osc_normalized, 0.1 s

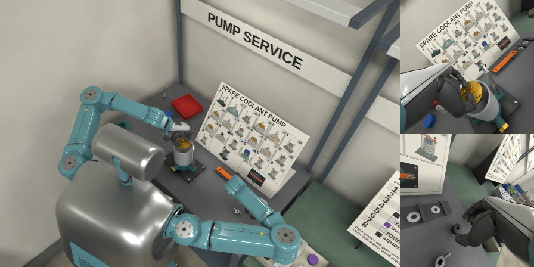R 388 -400 43, 0 0 -100, 25 -97 0, 44, tips 15 18 124, 24 76 126, 7 77 125. L 477 3 168, -6 -13 -99, -90 43 0, 7, tips 19 -31 106, 18 -62 108, 6 -45 63. Base. Camera -255 -453 1240, 58 30 -76, 48 -88 3

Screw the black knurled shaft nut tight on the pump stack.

[0.007, 0.004, -0.039, 0.000, 0.000, 0.000, 0.20, -0.001, 0.026, 0.000, 0.000, -0.025, 0.000, 0.000, -0.019, 0.000, 0.009, 0.001, -0.008, -0.001, -0.027, -0.001, 1.00, 0.000, 0.000, 0.000, 0.000, 0.000, 0.000, 0.000, 0.000, 0.000, 0.000, 0.000, 0.000]
